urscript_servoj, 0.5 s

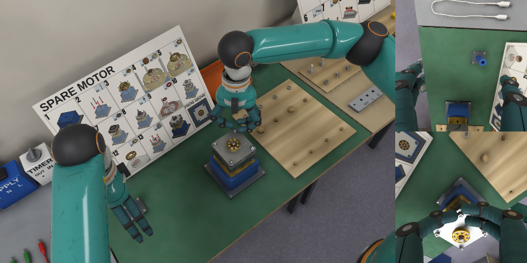R joints 121 53 -66 84 103 -100 -153, 550 -92 128, -5 9 -99, -84 -55 0, 6, tips 0 -13 129, 12 8 128, -12 13 132. L joints 133 64 -84 73 -72 100 25, 596 225 172, 0 0 -100, 97 -25 0, 126, tips 0 76 146, 12 -74 147, -12 -74 147. Torso joints 356. Base. Camera 277 262 778, 44 -36 -82, -75 -65 -11
servoj([2.1098, 0.9212, -1.1510, 1.4605, 1.8040, -1.7509, -2.6629]) # right
rq_move(242) # right
set_thumb([0.000, -0.013, 0.129]) # right
set_index([0.012, 0.008, 0.128]) # right
set_middle([-0.012, 0.013, 0.132]) # right
servoj([2.3175, 1.1164, -1.4582, 1.2828, -1.2630, 1.7498, 0.4362]) # left
rq_move(0) # left
set_thumb([0.000, 0.076, 0.146]) # left
set_index([0.012, -0.074, 0.147]) # left
set_middle([-0.012, -0.074, 0.147]) # left
set_torso([0.356])
set_base([0.000, 0.000, 0.0000])

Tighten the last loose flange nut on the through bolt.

servoj([2.0979, 0.9156, -1.1319, 1.4583, 1.7892, -1.7579, -2.8301]) # right
rq_move(255) # right
set_thumb([0.000, -0.006, 0.127]) # right
set_index([0.012, 0.004, 0.129]) # right
set_middle([-0.012, 0.004, 0.129]) # right
servoj([2.3165, 1.1167, -1.4586, 1.2835, -1.2632, 1.7491, 0.4364]) # left
rq_move(1) # left
